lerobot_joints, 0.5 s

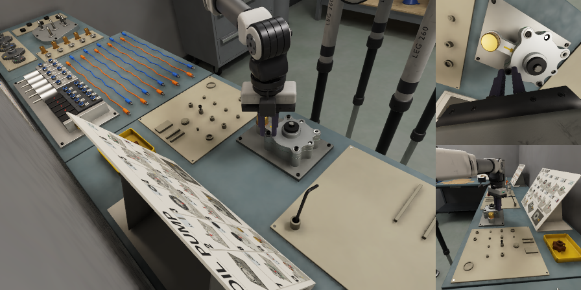R joints 43 94 -91 124 -87 87 -149, 618 130 66, 0 0 -100, -77 64 0, 15. Torso joints 584. Base. Camera 923 521 527, -28 -65 -71, -85 51 -13
{"j1.pos": 43.2, "j2.pos": 94.4, "j3.pos": -90.5, "j4.pos": 124.1, "j5.pos": -86.6, "j6.pos": 86.9, "j7.pos": -149.2, "grip.pos": 14, "t1.pos": 583.5, "forward.pos": 0.0, "left.pos": 0.0, "turn_left.pos": 0.0}

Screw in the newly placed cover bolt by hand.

{"j1.pos": 43.2, "j2.pos": 94.4, "j3.pos": -90.5, "j4.pos": 124.1, "j5.pos": -86.6, "j6.pos": 86.9, "j7.pos": -150.0, "grip.pos": 9, "t1.pos": 583.5, "forward.pos": 0.0, "left.pos": 0.0, "turn_left.pos": 0.0}
